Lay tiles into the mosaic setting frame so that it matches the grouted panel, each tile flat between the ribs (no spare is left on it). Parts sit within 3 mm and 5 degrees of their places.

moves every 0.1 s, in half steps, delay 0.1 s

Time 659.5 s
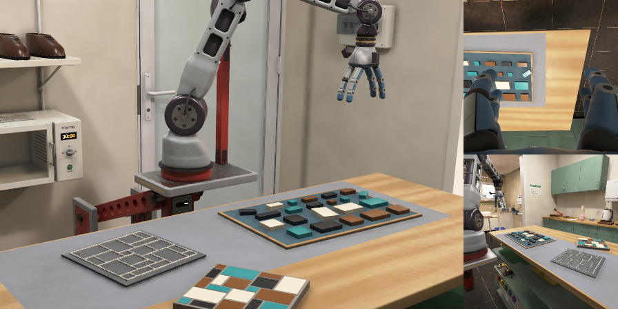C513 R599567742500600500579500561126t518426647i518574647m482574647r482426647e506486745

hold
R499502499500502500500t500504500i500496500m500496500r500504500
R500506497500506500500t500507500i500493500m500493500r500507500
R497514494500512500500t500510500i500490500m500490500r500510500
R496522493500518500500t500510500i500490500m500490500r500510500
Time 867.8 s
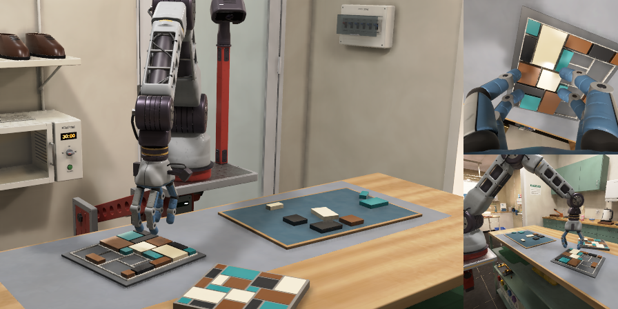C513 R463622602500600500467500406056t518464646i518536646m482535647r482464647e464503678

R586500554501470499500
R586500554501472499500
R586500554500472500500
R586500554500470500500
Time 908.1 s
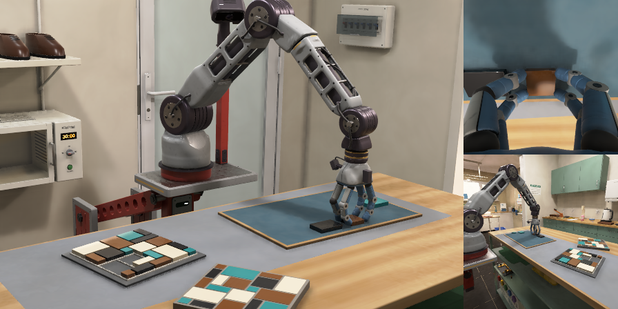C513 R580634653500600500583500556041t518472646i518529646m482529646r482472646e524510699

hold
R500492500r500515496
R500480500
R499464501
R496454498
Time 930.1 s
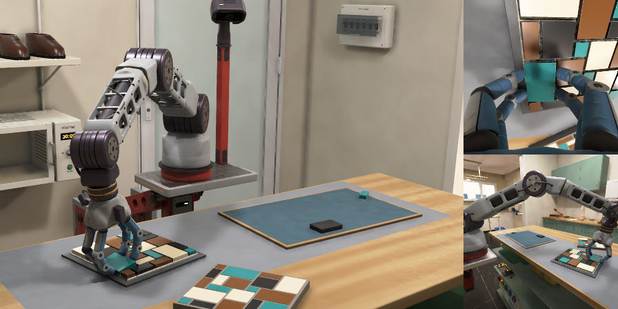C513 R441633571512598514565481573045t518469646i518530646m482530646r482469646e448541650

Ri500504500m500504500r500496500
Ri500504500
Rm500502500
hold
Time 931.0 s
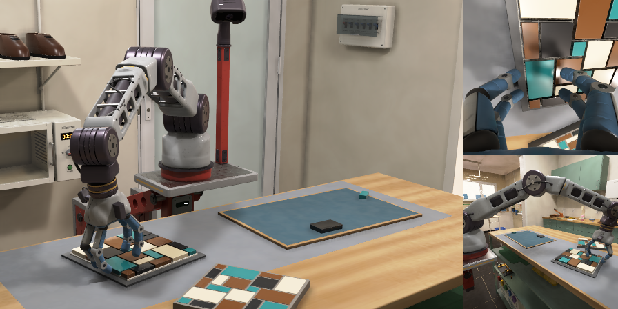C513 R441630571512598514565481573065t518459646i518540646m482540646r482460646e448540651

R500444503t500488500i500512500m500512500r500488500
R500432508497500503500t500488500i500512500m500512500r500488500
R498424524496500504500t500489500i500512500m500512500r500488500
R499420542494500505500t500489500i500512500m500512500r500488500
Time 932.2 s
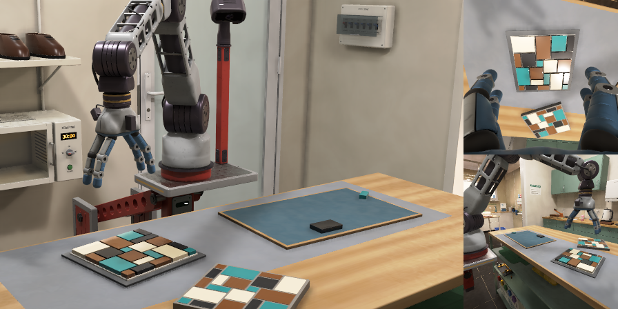C513 R439591595501600501567499575126t518426647i518574647m482574646r482426647e453500682

R498484518
R500492508
R500498503500500500500
hold
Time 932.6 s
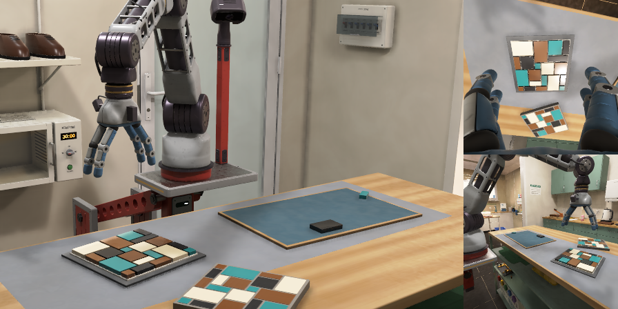C513 R439588599500600500567500575126t518426647i518574647m482574646r482426647e454496687

hold
hold
hold
hold
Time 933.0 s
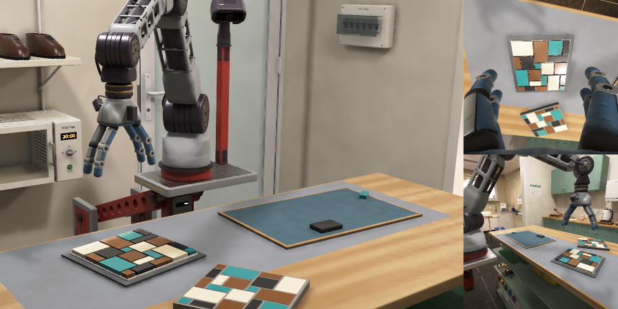C513 R439588599500600500567500575126t518426647i518574647m482574646r482426647e454496687

hold
hold
hold
hold
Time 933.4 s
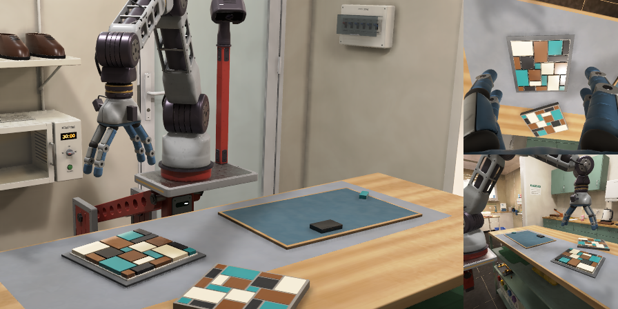C513 R439588599500600500567500575126t518426647i518574647m482574646r482426647e454496687

done
